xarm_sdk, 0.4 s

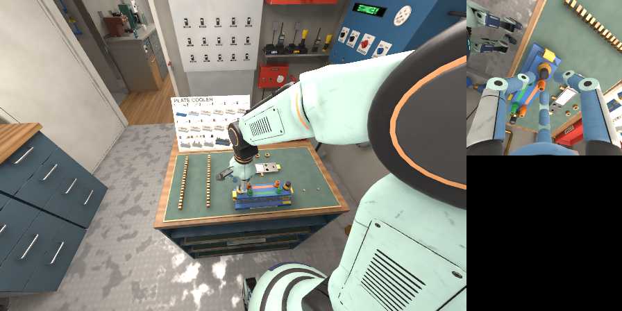R 360 146 161, 1 0 -100, 100 1 1, 36, tips 0 -26 147, 23 13 147, -22 13 147. Base. Head -5 49. Camera 46 204 680, 66 -5 -75, -8 -100 0
arm.set_servo_cartesian([360.5, 146.2, 161.4, 179.5, 0.0, 90.8])
arm.set_gripper_position(213)
arm.move_thumb(0.0, -26.1, 146.6)
arm.move_index(22.5, 13.2, 146.8)
arm.move_middle(-21.9, 12.6, 146.7)
base.move(0.0, 0.0, 0.0)
head.move(-4.6, 48.6)

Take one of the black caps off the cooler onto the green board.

arm.set_servo_cartesian([359.7, 148.4, 142.3, 180.0, -0.1, 90.8])
arm.set_gripper_position(215)
arm.move_thumb(0.0, -25.6, 147.0)
arm.move_index(22.2, 12.6, 146.9)
arm.move_middle(-22.3, 12.7, 146.8)
